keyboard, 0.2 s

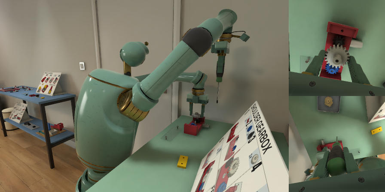R 347 52 740, 0 100 0, -54 0 -84, 29. L 297 315 884, 0 100 1, 83 1 -56, 53. Base. Camera 399, 0 22 98, 100 2 0

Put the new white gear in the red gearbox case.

R> x9 L> a4 f6 s7 x10
